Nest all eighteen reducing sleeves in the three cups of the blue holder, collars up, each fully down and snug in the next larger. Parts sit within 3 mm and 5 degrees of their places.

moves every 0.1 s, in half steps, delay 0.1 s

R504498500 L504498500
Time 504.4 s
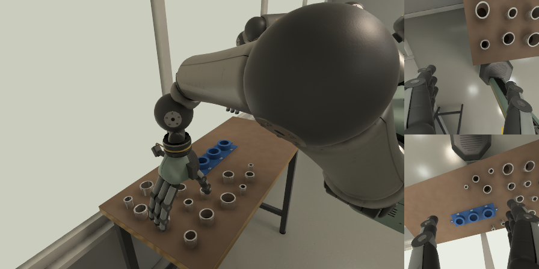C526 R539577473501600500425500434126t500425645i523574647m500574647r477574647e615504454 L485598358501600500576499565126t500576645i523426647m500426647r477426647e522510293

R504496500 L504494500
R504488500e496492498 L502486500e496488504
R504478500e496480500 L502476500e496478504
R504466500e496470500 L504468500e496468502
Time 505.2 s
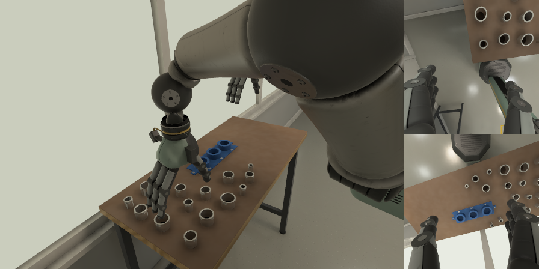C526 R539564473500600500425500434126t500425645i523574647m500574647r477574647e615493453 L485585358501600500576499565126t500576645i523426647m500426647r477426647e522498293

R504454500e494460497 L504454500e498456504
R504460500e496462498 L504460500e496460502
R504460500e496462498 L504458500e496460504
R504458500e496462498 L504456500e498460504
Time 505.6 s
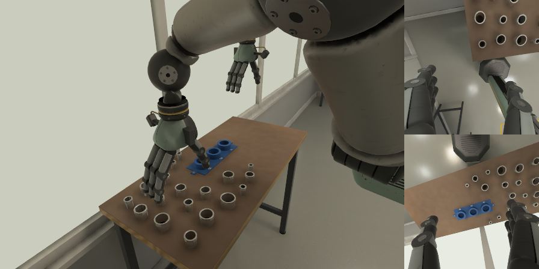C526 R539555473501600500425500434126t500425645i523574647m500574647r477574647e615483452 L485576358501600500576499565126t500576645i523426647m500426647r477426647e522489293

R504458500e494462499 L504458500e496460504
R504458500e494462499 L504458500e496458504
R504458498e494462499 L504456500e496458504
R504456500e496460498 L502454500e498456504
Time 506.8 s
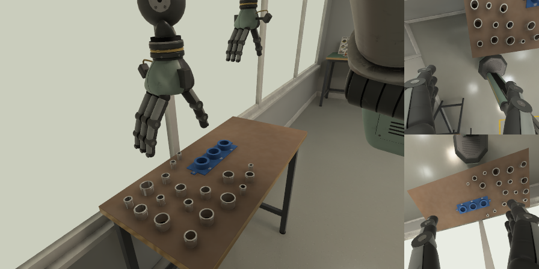C526 R539528473501600500425500434126t500425645i523574647m500574647r477574647e615456453 L485549358501600500576499565126t500576645i523426647m500426647r477426647e522461293

R504474500e497470506 L504472500e492468503
R504484500e496482504 L504484500e494480505
hold
hold
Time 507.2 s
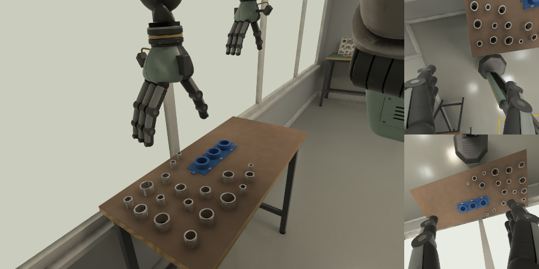C526 R539524473501600500425500434126t500425645i523574647m500574647r477574647e615451454 L485545358501600500576499565126t500576645i523426647m500426647r477426647e521457293

hold
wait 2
L504496500 B501500500
B507499500
B516497499
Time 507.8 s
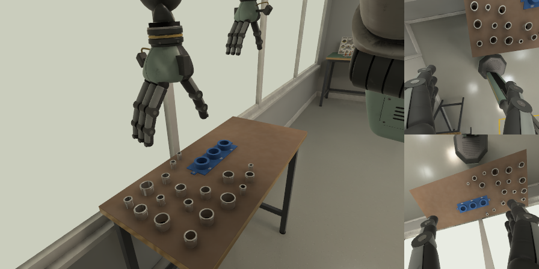C526 R539524473501600500425500434126t500425645i523574647m500574647r477574647e615451455 L485545358501600500576499565126t500576645i523426647m500426647r477426647e521457294

B525495498
B532494497
B540493497
B546492497
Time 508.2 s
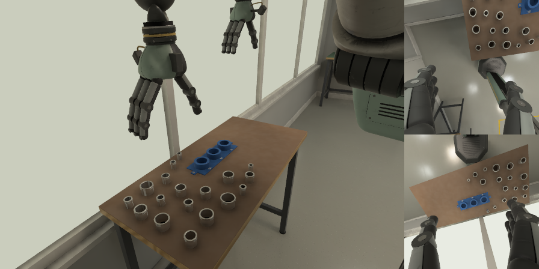C526 R534524483500600500425500434126t500425645i523574647m500574647r477574647e608451466 L479545369501600500576499565126t500576645i523426647m500426647r477426647e513457307

B549491497
B550491497
B551491496
B551491496
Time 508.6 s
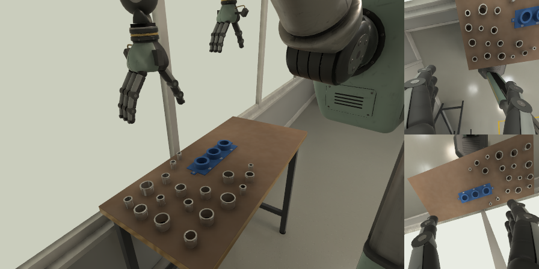C526 R523524504501600500424500435126t500425645i523574647m500574647r477574647e598451486 L467545390501600500577499564126t500576645i523426647m500426647r477426647e501457327

B547492497
B543492497
B539493497
B531495498
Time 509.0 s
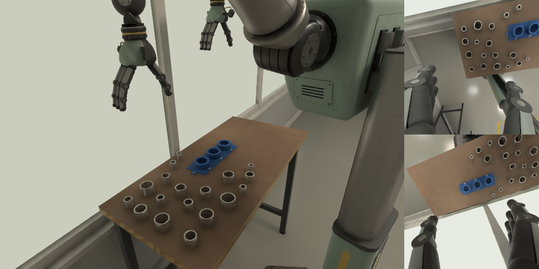C526 R514524523501600500423500436126t500425645i523574647m500574647r477574647e589451503 L457545410501600500577499563126t500576645i523426647m500426647r477426647e491457345

B523496498
B513497499
hold
hold
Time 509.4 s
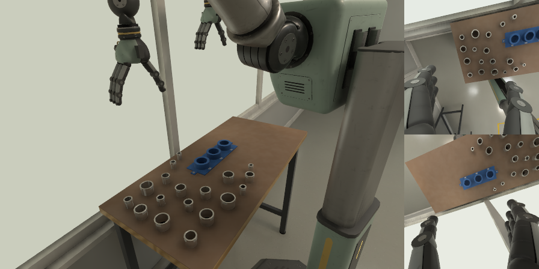C526 R510524531501600500423500436126t500425645i523574647m500574647r477574647e586451509 L453545418501600500578499563126t500576645i523426647m500426647r477426647e488457351

hold
hold
hold
hold
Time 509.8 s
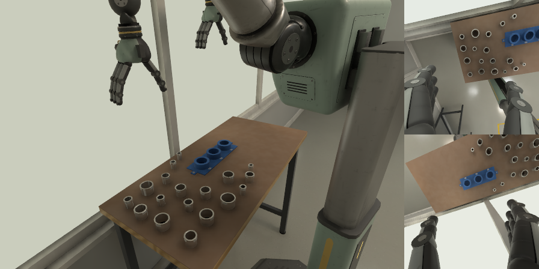C526 R511524529500600500423500436126t500425645i523574647m500574647r477574647e586451509 L454545417501600500578499563126t500576645i523426647m500426647r477426647e487457352

hold
hold
hold
hold
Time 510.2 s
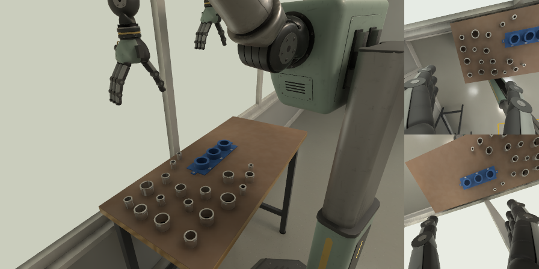C526 R510524531501600500423500436126t500425645i523574647m500574647r477574647e586451509 L453545418501600500578499563126t500576645i523426647m500426647r477426647e488457351

hold
Ri500506498r500506498
Ri500516492r500516492
Ri500516492r500516492
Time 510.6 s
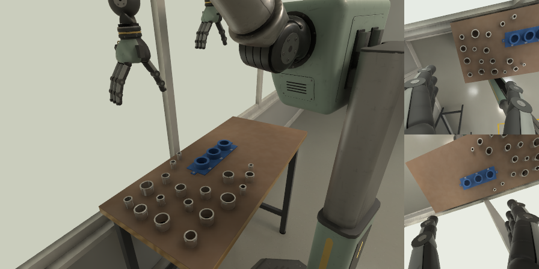C526 R511524530501600500423500436126t500425645i523577646m500574647r477577646e586451509 L453545417501600500578499563126t500576645i523426647m500426647r477426647e487457352

Ri500522486r500522486
Ri500516488r500516488
Ri500509492r500509492
Ri500504496r500504496
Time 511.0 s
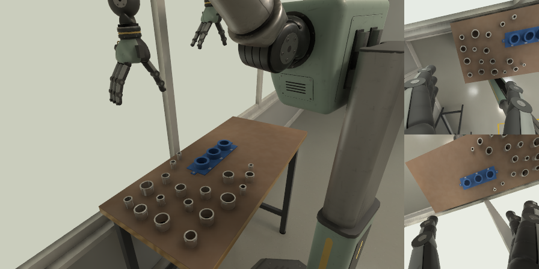C526 R511524530501600500423500436126t500424645i523599633m500574647r477599633e586451509 L453545417501600500578499563126t500576645i523426647m500426647r477426647e487457351

hold
Ri500507494r500507494
Li500495498r500495498
Ri500504496r500504496 Li500485492r500485492
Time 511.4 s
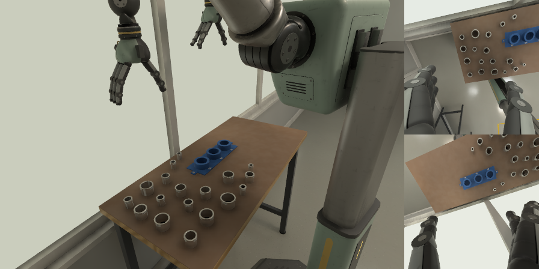C526 R511524530501600500423500436126t500424645i523600631m500574647r477600631e586451509 L453545417501600500578499563126t500576645i523426647m500426647r477426647e487457352

Ri500501499r500501499 Li500483491r500483491
Li500478486r500478486
Ri500502498r500502498 Li500484489r500484489
hold
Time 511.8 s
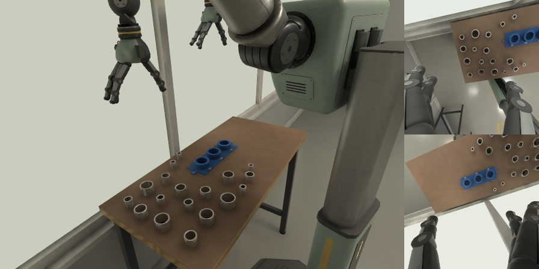C526 R511524530501600500423500436126t500424645i523601631m500574647r477601631e586451509 L453545417501600500578499563126t500576645i523405635m500426647r477405635e487457351

Li500495496r500495496
hold
hold
L502500498500498500500
L497504492500494500500
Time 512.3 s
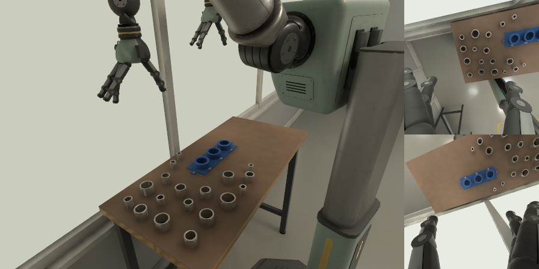C526 R511524530501600500423500436126t500424645i523601631m500574647r477601631e586451509 L453545417501600500578499563126t500576645i523397629m500426647r477397629e487457351

L492512483502486502500
L487520475504480502500
L485528469504474502500e496522478
L480534464504470502500e498524476
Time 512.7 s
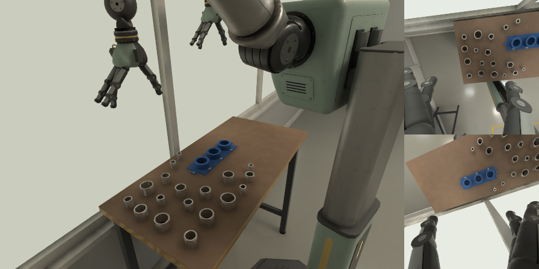C526 R511524530501600500423500436126t500424645i523601631m500574647r477601631e586451509 L450549414500600502570498572126t500576645i523397629m500426647r477397629e487461347

L482544460504464502500
L484554459504460502500
L486564459504458500500
L490570461504458500500e488556465
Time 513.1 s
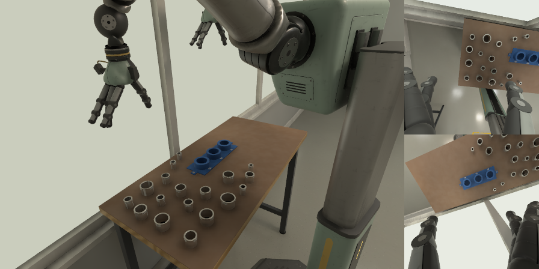C526 R511524530501600500423500436126t500424645i523601631m500574647r477601631e586451509 L445560405499600506547496588126t500576645i523397629m500426647r477397629e486470339

L496580462504456498500e487564467
L505586467502456496500e483564474
L511590473500456496500e480568480
L516594482500458496500e478570486
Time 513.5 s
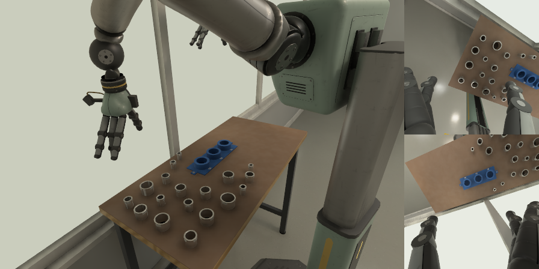C526 R511524530501600500423500436126t500424645i523601631m500574647r477601631e586451509 L444578398500600508515492599126t500576645i523397629m500426647r477397629e483484333

L521592490498462496500e479570490
L527592493496464496500e476570498
L530582499496468496500e478564502
L532578503496472498500e479560506
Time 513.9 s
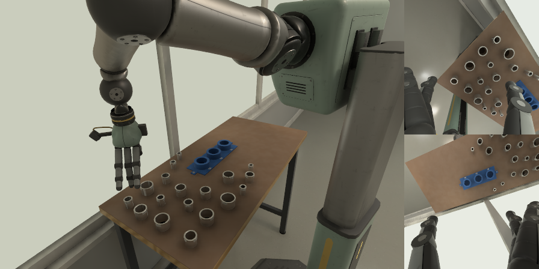C526 R511524530501600500423500436126t500424645i523601631m500574647r477601631e586451509 L448599396502600506486494599126t500576645i523397629m500426647r477397629e479498332

L533572507494476499500e477556510
L531562509494480501500e478550516
L527554507494482501500e480542516
L525544508494484501500e480536518
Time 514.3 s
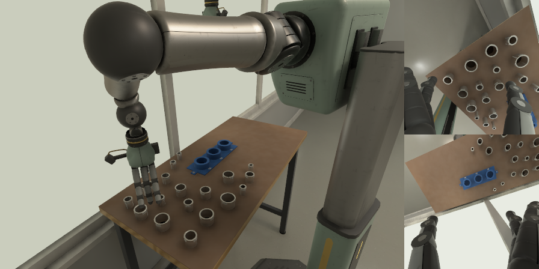C526 R511524530501600500423500436126t500424645i523601631m500574647r477601631e586451509 L455614397502600502469499595126t500576645i523397629m500426647r477397629e474508334

L523536506494488503500
L519528504496490502500
L514520503498494502500
L510512503498496502500
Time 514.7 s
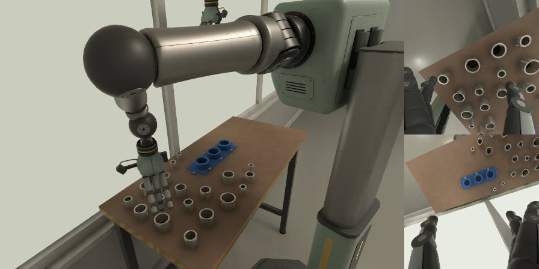C526 R511524530501600500423500436126t500424645i523601631m500574647r477601631e586451509 L458622398501600499460501592126t500576645i523397629m500426647r477397629e472512337

L506504501498498500500
hold
hold
hold
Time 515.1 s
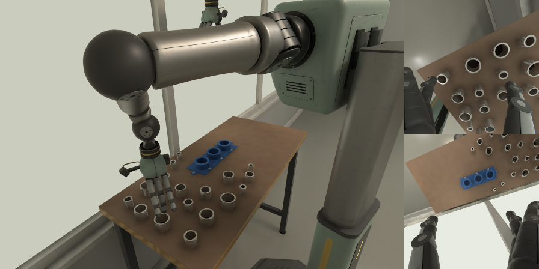C526 R511524530501600500423500436126t500424645i523601631m500574647r477601631e586451509 L459623398501600498459502591126t500576645i523397629m500426647r477397629e471513338

L504498500
hold
L506496499
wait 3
L504500500t500497500m500503500
L504502500t500494500m500506500
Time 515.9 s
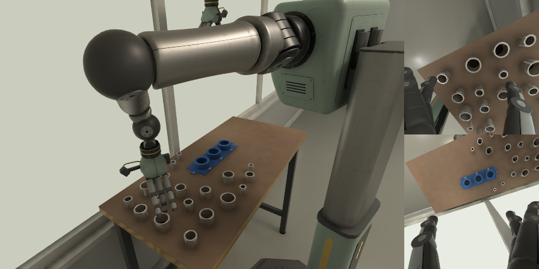C526 R511524530501600500423500436126t500424645i523601631m500574647r477601631e586451509 L459623398501600498459502591126t500575645i523397629m500426647r477397629e471513338

L504506500t500491500m500509500
L502510500t500490500m500510500
L502514500t500490500m500510500
L502518500t500492500m500511500
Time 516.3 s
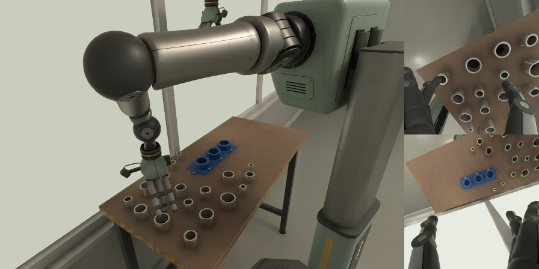C526 R511524530501600500423500436126t500424645i523601630m500574647r477601630e586451509 L460625398501600498459502591110t500565645i523397629m500437647r477397629e471514339

L502524500t500494500m500511500
L504526502t500494500m500511500
L504530500t500494499m500511500
L502532500t500493499m500504500
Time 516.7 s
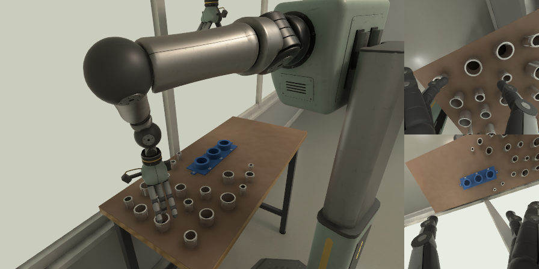C526 R511524530501600500423500436126t500424645i523601630m500574647r477601630e586451509 L460631399501600498459502591089t500557646i523397629m500451647r477397629e469517341

L502530500t500492499m500504500
L502528500t500491500m500504500
L504526502t500491500
L504522500t500499500i500501501m500506499r500501501
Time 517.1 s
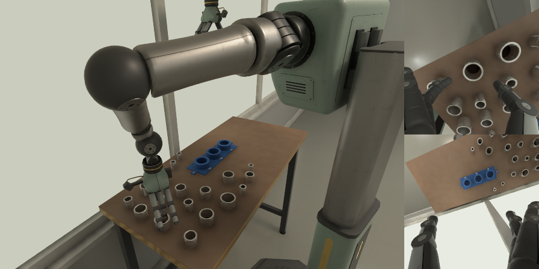C526 R511524530501600500423500436126t500424645i523601630m500574647r477601630e586451509 L459638399501600498459502591075t500549645i523397629m500456647r477397629e468520343

L502518500500500502500t500503500i500501500m500501500r500501500
L502516500t500501500
L504510500t500496500
L504508500t500498500m500502500
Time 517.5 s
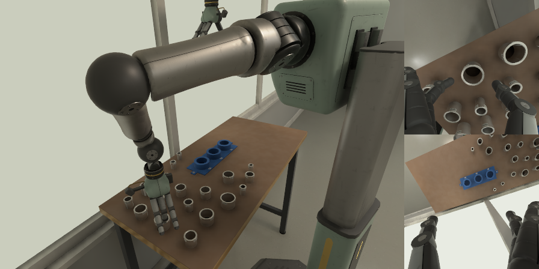C526 R511524530501600500423500436126t500424645i523601630m500574647r477601630e586451509 L459643399501600498459502591073t500549645i523401632m500458647r477401632e467522344

Lt500495500i500498498m500509499r500498498
L502502500t500498500i500495496m500499500r500495496
L502502500t500498500m500497500
Lt500499500i500497497r500497497
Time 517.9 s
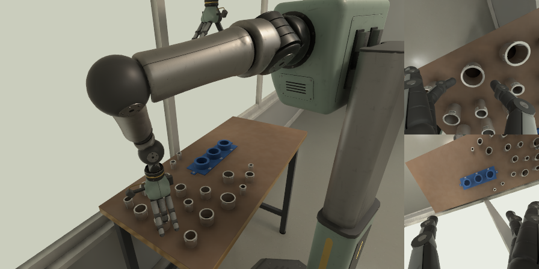C526 R511524530501600500423500436126t500424645i523601630m500574647r477601630e586451509 L459644399501600498459502591066t500545645i523401633m500461647r477401633e467522345

Li500497497r500497497
Li500497497r500497497
Li500497498r500497498
hold
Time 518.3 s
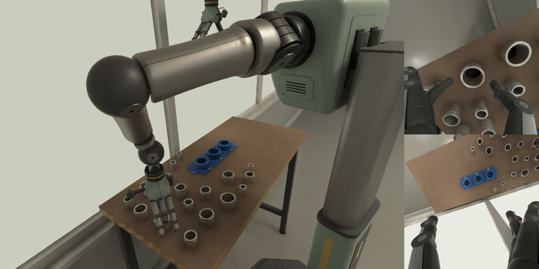C526 R511524530501600500423500436126t500424645i523601630m500574647r477601630e586451509 L459644399501600498459502591069t500544645i523400632m500458647r477400632e467522345

Li500497497r500497497
Li500498498r500498498
R506502499t500502500i500501499m500499500r500501499 L502500500t500499500m500501500
R510510497500496500500t500505500m500495500 L502506500t500498500i500501500m500504500r500501500
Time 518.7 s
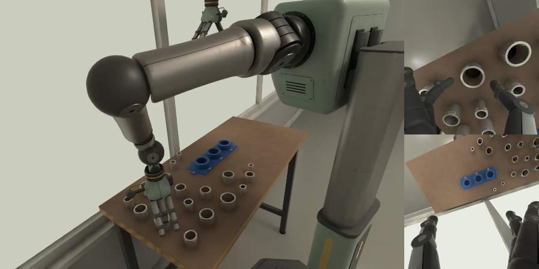C526 R511524530501600500423500436126t500425645i523601630m500573647r477601630e586451509 L459644399501600498459502591068t500544645i523398629m500458647r477398629e467522345

R517522492500490500500t500508500m500492500 L502514498t500494499i500505504m500510499r500505504
R531542485500482500500t500510500m500490500 L502518500t500498500i500499500m500502500r500499500
R544564479500476500500t500510500m500490500 L502520500t500497500m500503500
R552578477498470500500t500509500m500490500 L504516500t500493499i500501501m500508499r500501501
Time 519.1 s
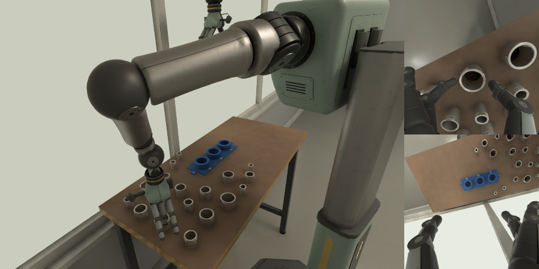C526 R516534527501600500432501427109t500436646i523601631m500562647r477601631e593453517 L459648399501600498459502591060t500541645i523398630m500464646r477398630e466524346

R556582474498468500500t500507499m500489499 L504510500t500497500i500499499m500504500r500499499
R557588470498466500500t500506499m500489499e533522543 L502506500t500495500m500504500
R555586470498466500500t500506500m500489500 Lt500495501m500499501
R555586470500466500500t500507500m500490500
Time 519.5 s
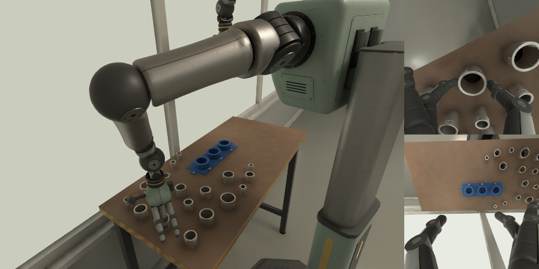C526 R528553522501600499452500412088t500443645i523601631m500549646r477601631e601457527 L459650399501600498459502591051t500536645i523398629m500467646r477398629e466526347

R553584472500466500500t500508500m500489500 Lt500499500m500503500
R556586474498466500500t500509500m500489500 Lt500496499i500503503m500511498r500503503
R556586474498466500500t500509500m500495500e505530526 Lt500493498i500506505m500516496r500506505
R555586472498466500500t500509500m500496500e500528520 Lt500491498m500516496
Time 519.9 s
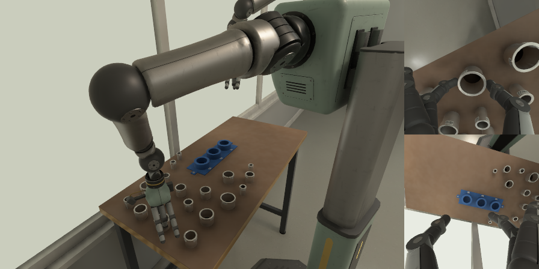C526 R539572516501600499476500403068t500452645i523601631m500537646r477601631e603464534 L459650399501600498459502591049t500535645i523400631m500469646r477400631e466525347

R557588472498466500500t500509500e494534523 L504496500t500489498i500506505m500516496r500506505
R555584472500466502500t500509499m500498500 L504484500i500506505r500506505
R555584472500466502500t500499500m500495500 L502470502i500507505m500515497r500507505
R557588472498466500500t500502500i500500499m500491499r500500499e489560529 L505454510i500507505r500507505
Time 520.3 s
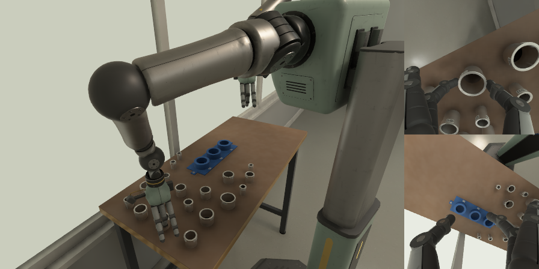C526 R550591510501600499503499400057t500460645i523601631m500535646r477601631e602472539 L459647399501600498459502591048t500535645i523407637m500469646r477407637e466524346

R556586474498466500500t500502500i500502498m500500501r500502498e491578535 L512444519500498500500i500506504r500506504
R556586474500466500500m500499500e498596540 L525452544i500506504r500506504
R556584474500466502500t500504500i500503498m500504501r500503498e508614541 L535468571500496500500e478520536
R556588474500466500500i500504496m500503500r500504496e516624539 L545482588500496500500
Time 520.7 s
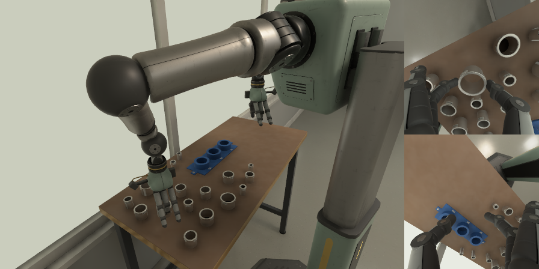C526 R562610503501600499529498404053t500462645i523600632m500532647r477600632e602493547 L464638408501600498457502590048t500535645i523414642m500469646r477414642e465524348

R554586476500466500500t500502500i500503497r500503497e510606523 L546490596500494500500
R553586472500466502500e514604515 L550496595500494500500
R553582470500468502500e525606512 L550496597500494500500
R548572475498472500500e533594507 L550494597500496500500
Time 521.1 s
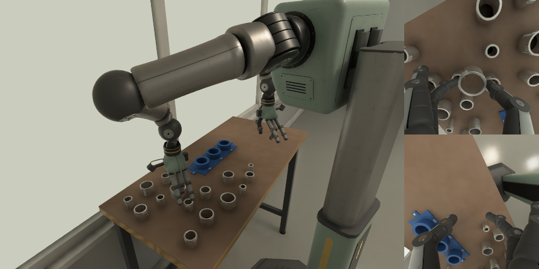C526 R573629498501600499552498415054t500463645i523603629m500535647r477603629e606517551 L474637429501600498453502588048t500535645i523415643m500469646r477415643e459534365

R538556482498478500500e530574499 L548494596500496500500
R529540487500484502500e526554499 L550494597500494500500e485522614
R519524492500490502500e520536498 L550494599500494500500e487500630
R510510497500496500500e512518499 L548494600500494502500e489480634
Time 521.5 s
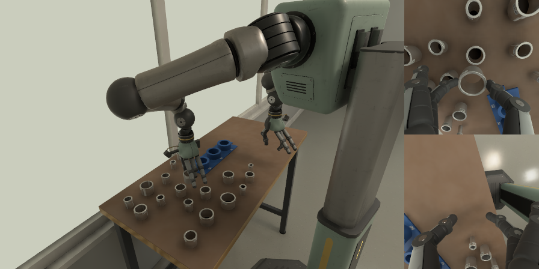C526 R579639495501600498563498422054t500463645i523603629m500535647r477603629e611529551 L484636450501600498450502587048t500535645i523415643m500469646r477415643e455538389

R504504500 L548494598500494502500e501478633
L548494596500496500500e512486621
L550494597500496500500e522486620
L550494595500494500500e529488612
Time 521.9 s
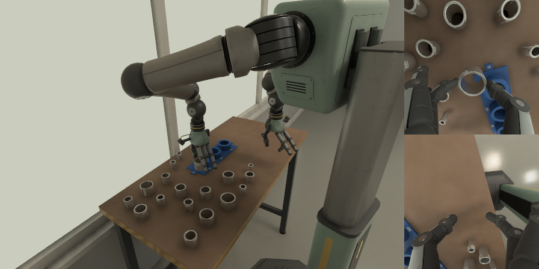C526 R579640495502600498563498422054t500463645i523603629m500535647r477603629e612530551 L495636471501600498447502585048t500535645i523415643m500469646r477415643e458534417

L550492595502494500500e537484607
L550494595502494500500e545484604
L546494596500494500500
L548494596500496500500
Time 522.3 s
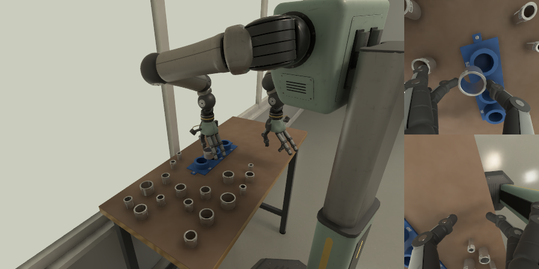C526 R579640495502600498563498422054t500463645i523603629m500535647r477603629e612530551 L505635492501600498443503582048t500535645i523415643m500469646r477415643e467532439

L550492595502496500500
L548494594502494500500
L548494598502494500500
L546494592500494502500
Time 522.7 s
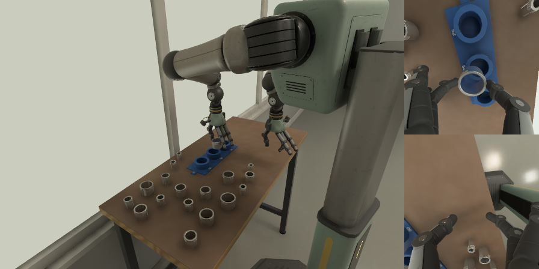C526 R579640495501600498563498422054t500463645i523603629m500535647r477603629e612530551 L516634514502600498439503580048t500535645i523415643m500469646r477415643e483533456

L545494590
L538500575502496500500
L528508555
L515512531502498502500
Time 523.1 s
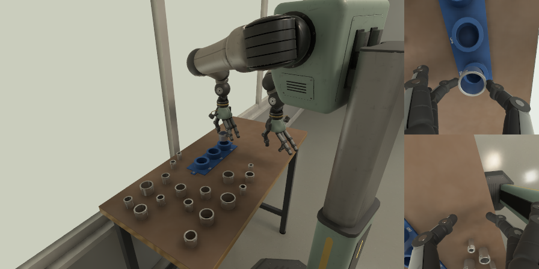C526 R579640495501600498563498422054t500463645i523603629m500535647r477603629e612530551 L525635531502600497437503578048t500535645i523415643m500469646r477415643e501534468

L505514510
L500510500
hold
hold
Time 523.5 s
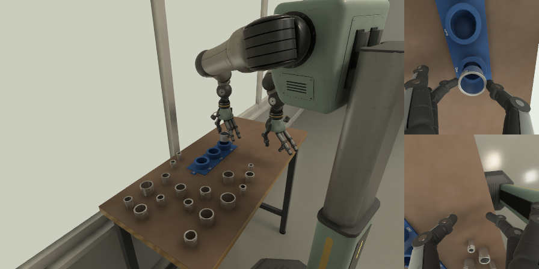C526 R579640495501600498563498422054t500463645i523603629m500535647r477603629e612530551 L525638533501600498437502578048t500535645i523415643m500469646r477415643e505536470

L502498496
hold
hold
hold
R500498496
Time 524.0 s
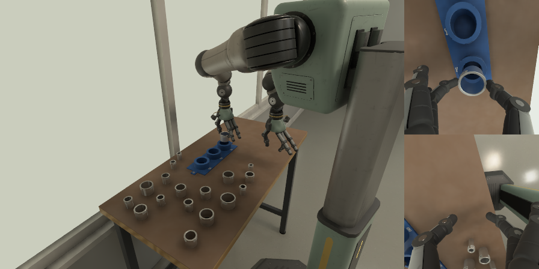C526 R579640495501600498563498422054t500463645i523603629m500535647r477603629e612530551 L525638533501600498437502577048t500535645i523415643m500469646r477415643e505536470

hold
R499498494 L497496494
R499496494 L495496492
hold
R500498496
